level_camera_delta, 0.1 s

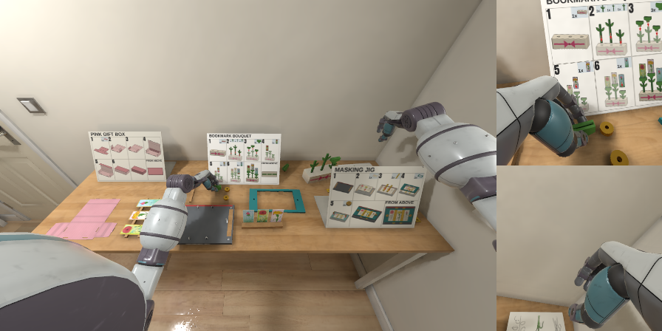R 651 422 705, 17 94 30, 35 -34 87, 36, tips 21 29 153, 30 86 155, 6 86 154. L -186 709 616, 46 88 10, 13 4 -99, 10, tips 22 -42 153, 32 -71 154, 5 -72 154. Base. Head 19 42. Camera 752, 0 66 75, 100 0 0

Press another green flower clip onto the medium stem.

R500500500500500500501t500500500i500500500m500499500 L500480500500500500490t504467485i497522490m501513494 B500500500
